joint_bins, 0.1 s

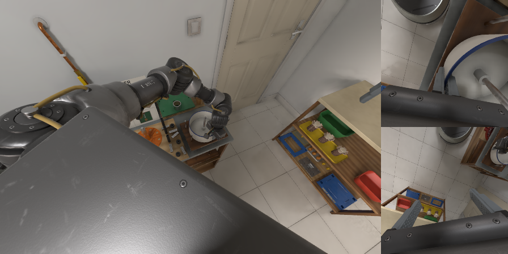R joints 131 25 -130 84 -74 39 142, 578 -290 536, 0 0 -100, 0 100 0, 110. L joints 71 10 -116 75 -57 -11 131, 497 117 69, 1 0 -100, 42 91 1, 4. Torso joints 913. Base. Head 32 59. Camera 108 36 813, 43 27 -86, 53 -85 0

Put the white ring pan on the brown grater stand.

128 128 128 128 128 128 128 255 127 128 129 127 127 128 127 0 128 128 128 128 128 128
